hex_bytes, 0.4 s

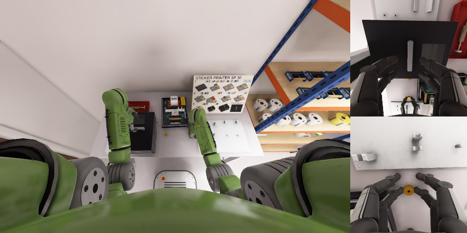R 128 811 324, 1 100 0, 0 0 -100, 31, tips 18 -24 147, 18 23 147, -18 18 148, -18 -18 148. L -252 640 310, 0 100 0, 0 0 100, 46, tips 18 31 147, 18 -31 147, -18 -31 146, -18 31 147. Base. Head 0 60. Camera 827, 0 87 50, 100 0 0

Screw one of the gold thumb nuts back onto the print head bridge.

800800800800800800C058008008008008008008007AD7DE80084B7DE800800800800800800A1E800800800800800800800800800800800800800800800800800
